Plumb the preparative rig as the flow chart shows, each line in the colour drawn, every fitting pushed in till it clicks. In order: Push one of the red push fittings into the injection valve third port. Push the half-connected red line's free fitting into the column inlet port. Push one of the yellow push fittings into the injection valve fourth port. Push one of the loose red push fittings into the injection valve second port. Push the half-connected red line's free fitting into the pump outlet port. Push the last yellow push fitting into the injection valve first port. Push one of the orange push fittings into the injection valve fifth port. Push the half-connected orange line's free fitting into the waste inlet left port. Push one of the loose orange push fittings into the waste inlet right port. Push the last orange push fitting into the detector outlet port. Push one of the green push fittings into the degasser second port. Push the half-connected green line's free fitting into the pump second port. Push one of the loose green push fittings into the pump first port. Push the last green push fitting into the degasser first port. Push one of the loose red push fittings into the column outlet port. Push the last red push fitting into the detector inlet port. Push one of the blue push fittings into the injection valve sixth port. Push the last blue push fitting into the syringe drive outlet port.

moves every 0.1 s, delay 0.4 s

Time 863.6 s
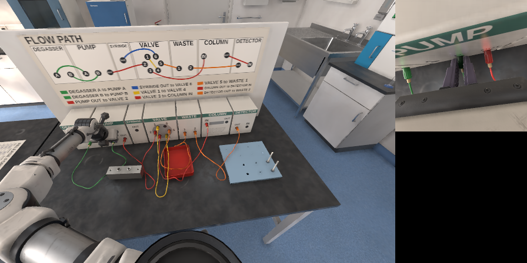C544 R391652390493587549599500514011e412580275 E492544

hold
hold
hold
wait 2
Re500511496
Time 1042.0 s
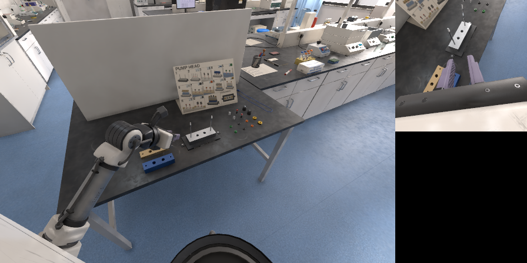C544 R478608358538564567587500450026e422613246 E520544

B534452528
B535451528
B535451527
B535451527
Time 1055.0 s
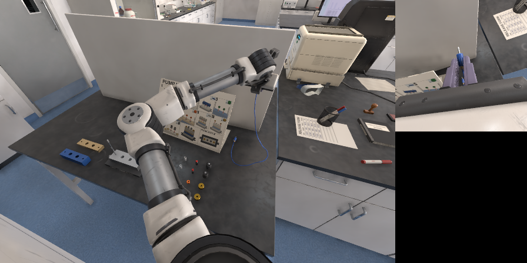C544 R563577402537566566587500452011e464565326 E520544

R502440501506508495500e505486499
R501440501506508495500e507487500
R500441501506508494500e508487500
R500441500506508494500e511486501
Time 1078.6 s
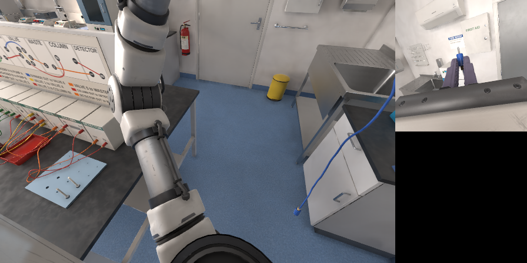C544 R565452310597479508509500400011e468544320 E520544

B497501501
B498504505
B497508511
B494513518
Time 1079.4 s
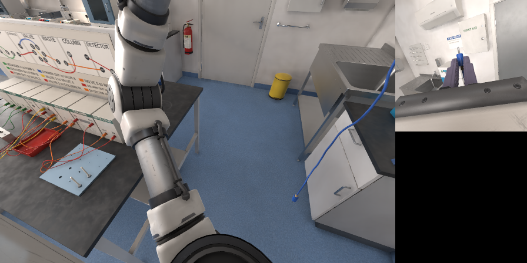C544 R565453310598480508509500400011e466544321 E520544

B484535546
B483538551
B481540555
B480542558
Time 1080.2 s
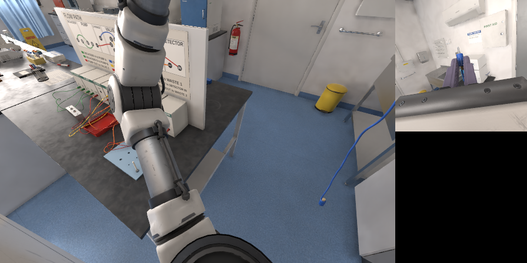C544 R565453310598479508508500400011e463544320 E520544

B479544560
B480543559
B480541557
B481539553
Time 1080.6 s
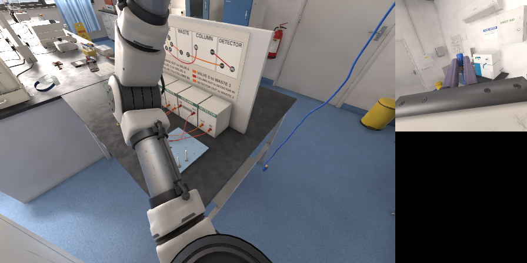C544 R565453310598479508508500400011e463544320 E520544

B483536549
B485533544
B487529540
B489525534
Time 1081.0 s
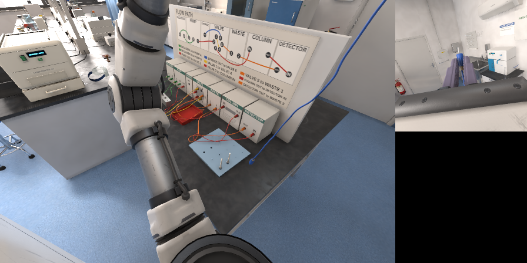C544 R565453310598479508508500400011e464544320 E520544

B491520528
B493516522
B495511515
B497506508
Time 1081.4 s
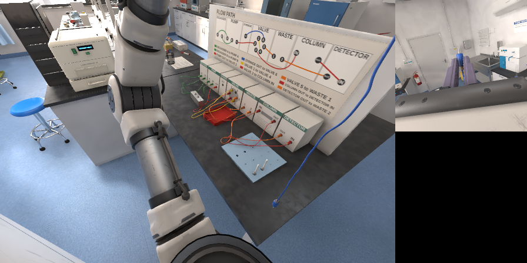C544 R565452310598479508508500400011e466544321 E520544

B500503502
B503503499
B506507496
B508512495
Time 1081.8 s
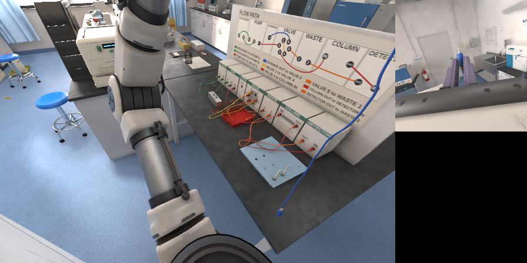C544 R565452310597479508508500400011e468544321 E520544

B511516493
B514519492
B517523490
B519527488
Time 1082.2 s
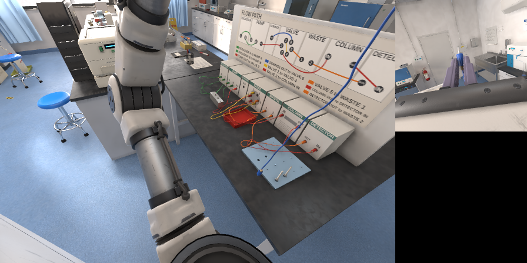C544 R565453310598480508509500400011e467544322 E520544

B521530487
B523533486
B526535484
B528537483
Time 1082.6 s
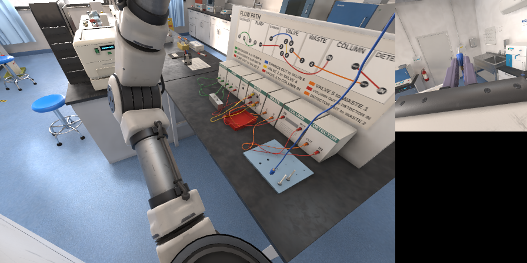C544 R565453310598480508509500400011e467544323 E520544

B530540482
B531542481
B532544480
B533545480
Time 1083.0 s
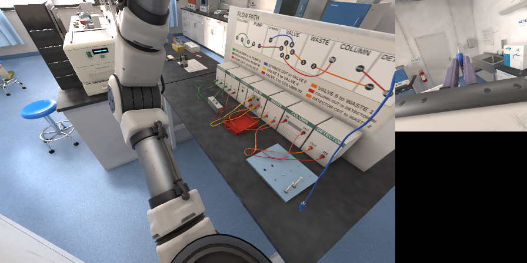C544 R565452310598479508509500400011e467544324 E520544

B534546480
B535546479
B535547479
B535547479
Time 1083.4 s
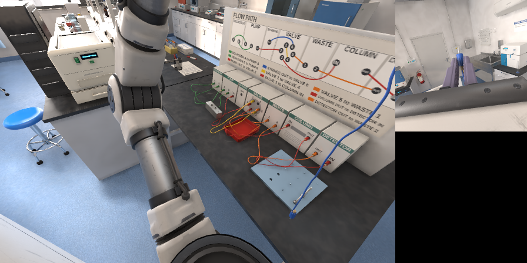C544 R565452310598479508509500400011e467544324 E520544

B534546479
B533545480
B533544480
B532543481
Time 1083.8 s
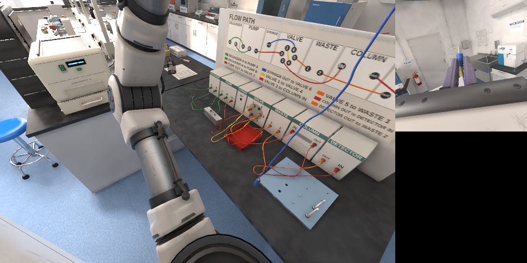C544 R565453310598480508509500400011e467544324 E520544

B531542481
B529540482
B527537483
B525534485
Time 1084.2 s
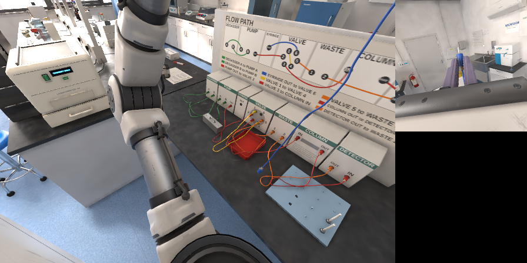C544 R565452310598479508509500400011e467544324 E520544

B523531486
B520528488
B518525489
B516522490
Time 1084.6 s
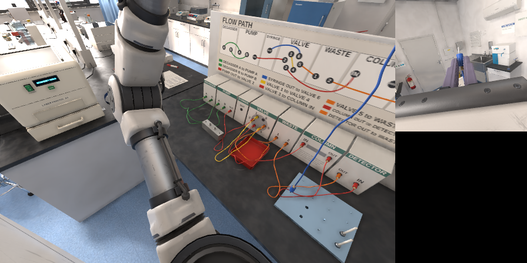C544 R565452310598479508509500400011e468544323 E520544

B513518492
B510514494
B507510496
B504506497
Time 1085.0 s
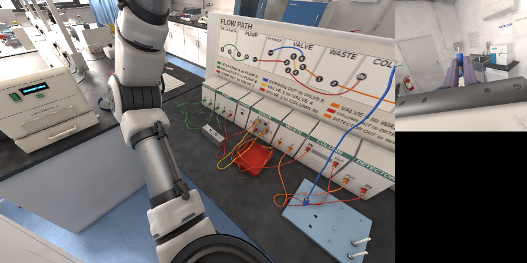C544 R565452310598479508508500400011e468544322 E520544

hold
hold
hold
E494500
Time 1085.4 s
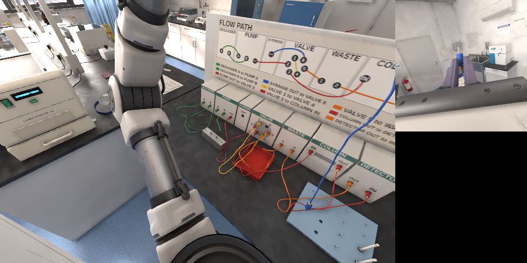C544 R565452310598479508508500400011e468544321 E520544

E473500
E441500
E411500
E395500
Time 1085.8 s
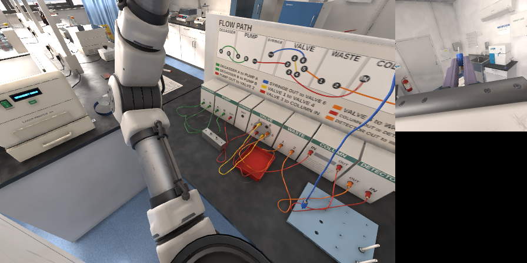C544 R565452310598479508509500400011e468544321 E520544

E401500
E429500
hold
hold
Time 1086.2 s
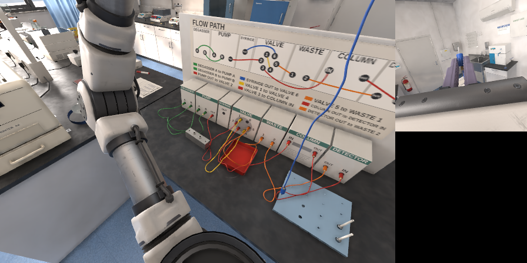C544 R545452323593479531532500405011e448544311 E507544

hold
hold
hold
hold
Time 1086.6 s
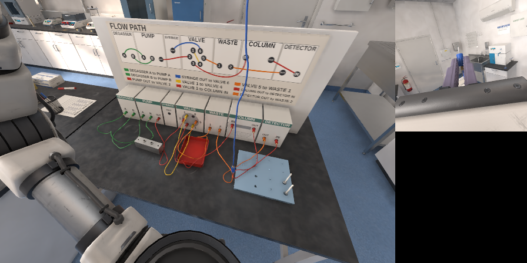C544 R516452332580479557558500419011e426544292 E490544

hold
hold
hold
hold
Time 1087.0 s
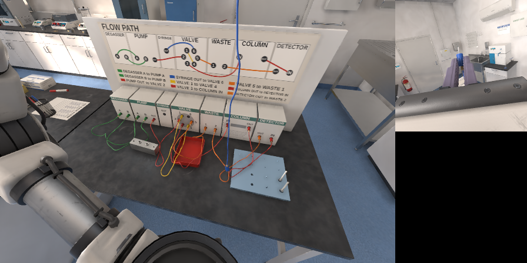C544 R515452332579479558559500419011e426544292 E489544

R505511499
R511524497
R518538495
R521545494e487522493
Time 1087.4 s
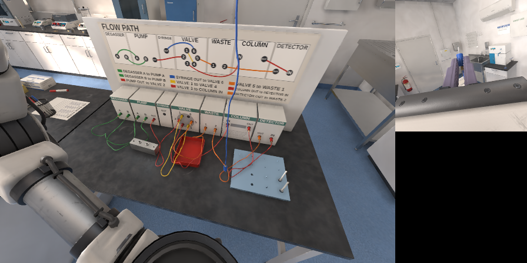C544 R515452332579479558559500419011e426544291 E489544

R520551494e486525491
R516551495e487527492
R509546497e489528494
R504537499
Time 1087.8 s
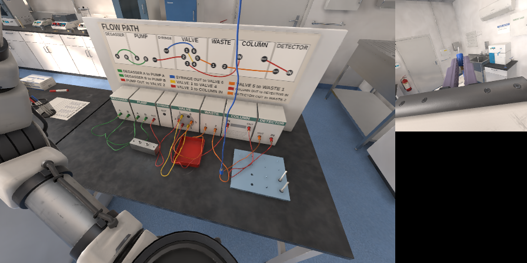C544 R520464331579479558559500419011e422551290 E489544

R501525499
R500516500
R500510500
R500508501
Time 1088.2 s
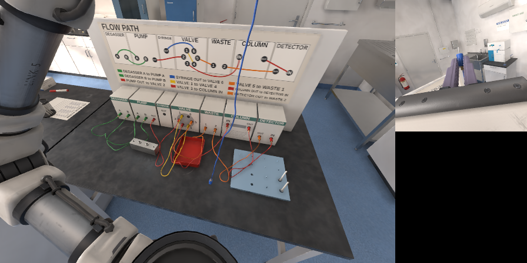C544 R525481329579479558559500419011e418560288 E489544

R500507500
R500507500
R500507500
R500507500
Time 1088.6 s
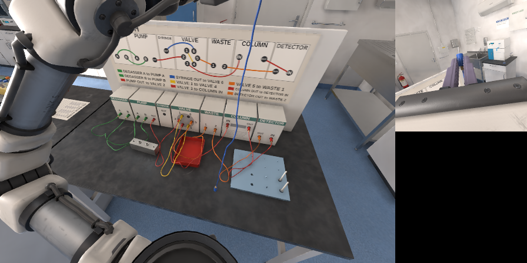C544 R525490329579479558559500419011e416567287 E489544

R500508500499499501500
R500508500
R500507500499499502500
R500508500499499502500
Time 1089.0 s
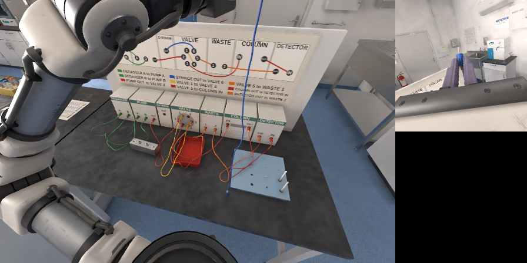C544 R525492329579479558559500419011e416569287 E489544

R500511500499499502500e497501493
R499515502498498502500
R497524506497497504500
R494533512495496506500
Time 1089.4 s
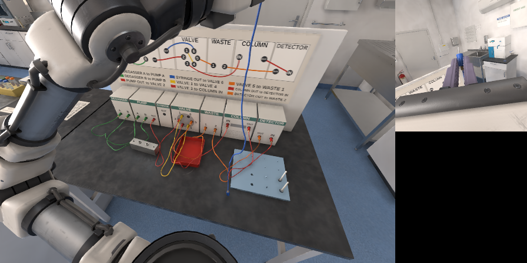C544 R525496329579482559560500420011e415570286 E489544

R489541523494494507500e494517489
R485544532493493508500e494516488
R481546538492492509500e496514490
R480546539491492509500e497511492
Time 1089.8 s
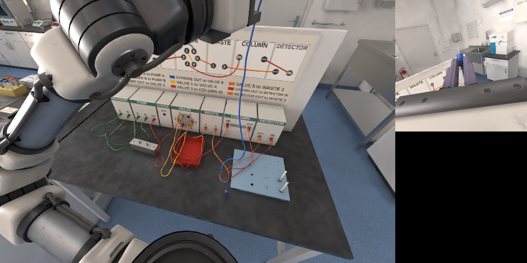C544 R525504331577487562563500422011e414574283 E489544

R480547538491492509500
R481546536491492509500
R481547534491492509500e498506494
R481549532490492508500e498506494
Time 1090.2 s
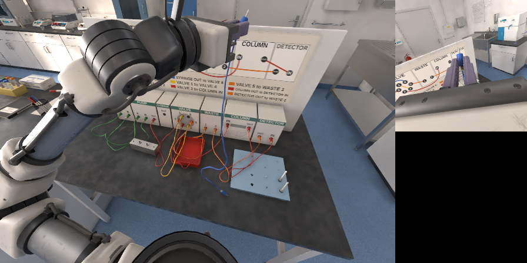C544 R518522344572502570570500428011e412580278 E489544

R481551530490492507500e498504493
R481553529490492507500
R481552528490492508500
R481552526490492507500e500503499
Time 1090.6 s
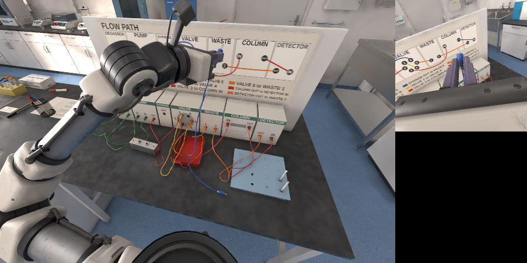C544 R510541358563519576577500436011e411584276 E489544

R481552526490492507500
R481552527490492506500
R481552527489493506500
R481552527489493506500e504501510
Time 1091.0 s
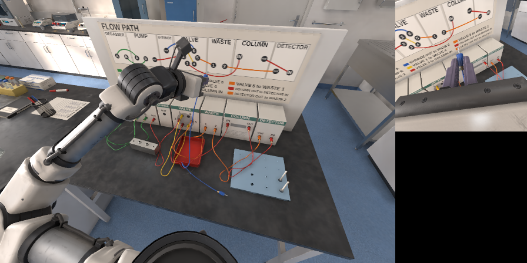C544 R503562370551536578583500445011e411586275 E489544

R481552526489492506500e504500511
R482552526489492505500e505502513
R484552527489492505500e507505517
R485551528489492505500e509504520
